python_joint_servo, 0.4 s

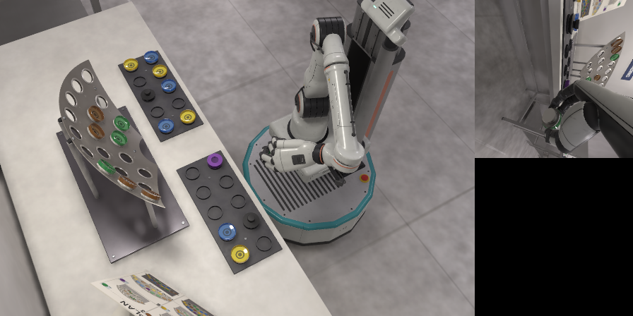R joints -66 -5 117 -100 131 7, 332 158 868, -9 -82 -56, 100 -9 -2, 31, tips 20 40 176, 34 104 179, 8 80 173, -14 61 79, -31 59 72. Torso joints 203. Base. Camera 887 903 2254, -26 -47 -84, -88 48 0
arm.servo_j([-1.158, -0.096, 2.036, -1.747, 2.288, 0.121])
arm.gripper.move(0.031)
arm.move_thumb(0.020, 0.040, 0.176)
arm.move_index(0.034, 0.104, 0.179)
arm.move_middle(0.008, 0.080, 0.173)
arm.move_ring(-0.014, 0.061, 0.079)
arm.move_little(-0.031, 0.059, 0.072)
torso.move(0.203)
base.move(0.000, 0.000, 0.000)

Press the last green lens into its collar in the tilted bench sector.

arm.servo_j([-0.995, -0.248, 2.053, -1.789, 2.079, 0.092])
arm.gripper.move(0.016)
arm.move_thumb(0.028, 0.072, 0.165)
arm.move_index(0.030, 0.073, 0.171)
arm.move_middle(0.008, 0.077, 0.172)
arm.move_little(-0.030, 0.059, 0.072)
